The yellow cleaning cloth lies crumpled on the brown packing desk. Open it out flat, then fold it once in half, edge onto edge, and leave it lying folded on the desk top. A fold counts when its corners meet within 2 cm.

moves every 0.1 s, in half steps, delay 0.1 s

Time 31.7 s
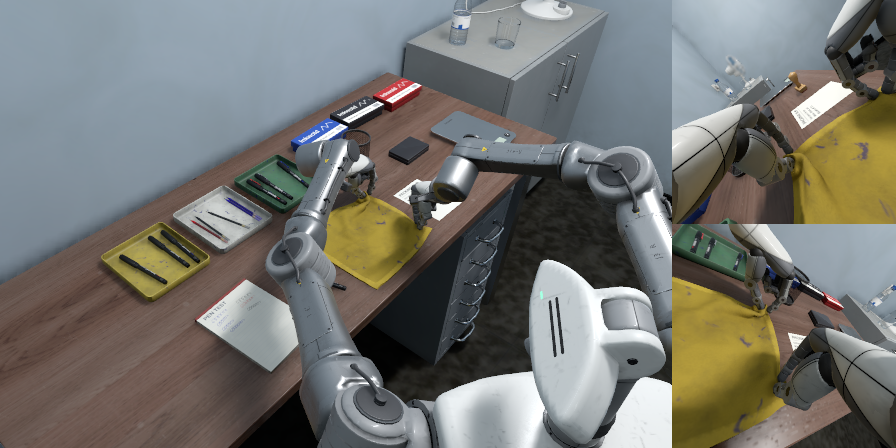C541 R555729515500600500478500598001t517538633i518563634m507547575r489545566e626643442 L522728543519596518431526433002t517462633i521435635m507452574r489456566e487686431

R505478497t499495500i500504500m500500502r500500503 L495478503t499505500i497497500m500501504
R507472497m500500502 L495472503i499501500m500501503
R507464497t500501500m500500502e503486496 L496466501t500498500
R507456497m500500502 L496456499
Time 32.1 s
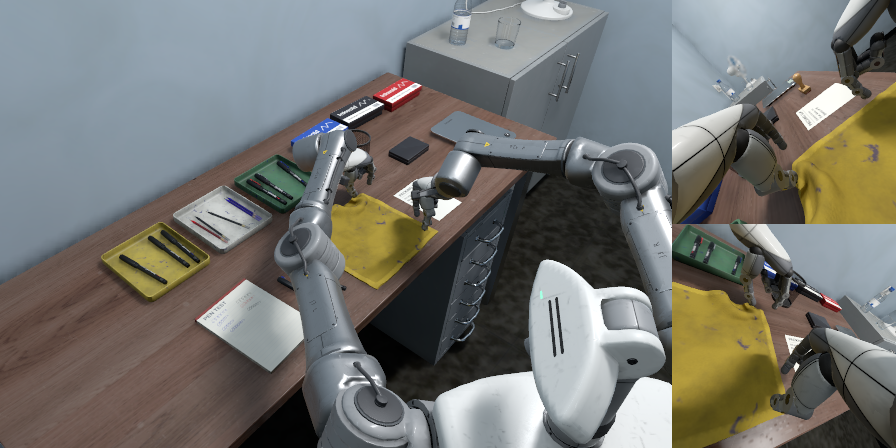C541 R556725515500600500478500598021t514525634i517577635m507547577r489543571e627641441 L521724545519596518431526433022t514476634i516423636m507453579r489457571e492681433

R501456492500502500500m500500502 L495456493
R494468487500506500500m500500502 L490468484500498502500
R485480478500514500500 L482480471497498504500
R471478465502522500500 L472480457495498505500e415526475
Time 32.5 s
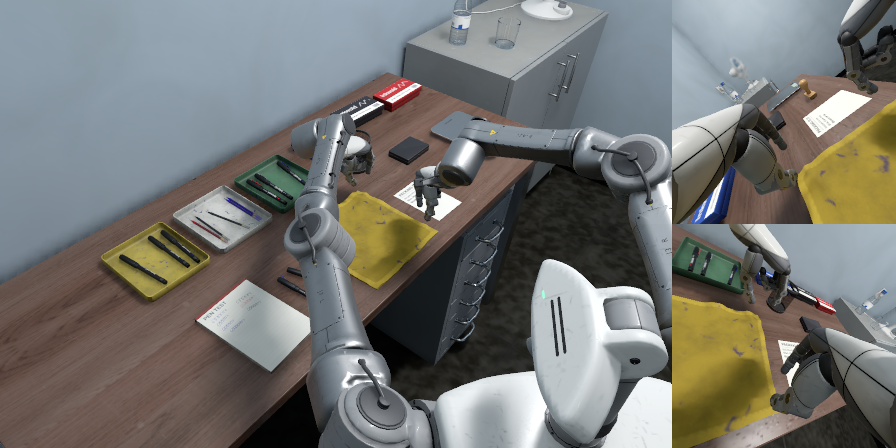C541 R556717514500600500480500598020t514525634i517576635m507547580r489543572e627635439 L519716546518597518431526432020t514475634i516423636m507453580r489457571e493676434

R463476454502528500500 L465476450493496505500e417510471
R460480443500532500500 L458480443493496505500
R461488437500532498500 L454490442493498507500
R459498435500534498500 L452500442493498507500
